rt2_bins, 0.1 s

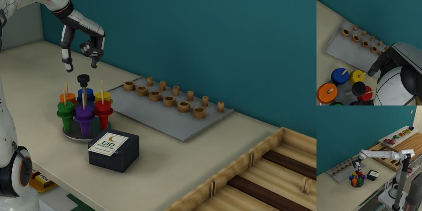R 493 230 247, -10 0 -99, 99 -12 -10, 44, tips 21 21 176, 22 111 178, 8 61 105, -14 57 94, -30 56 84. Base. Camera -350 -895 779, 66 61 -44, 68 -73 0

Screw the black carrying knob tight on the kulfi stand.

0 125 127 134 129 129 141 172 128 128 128 128 128 128 128 128 128 128 128 128 128 128 128 128 128 128
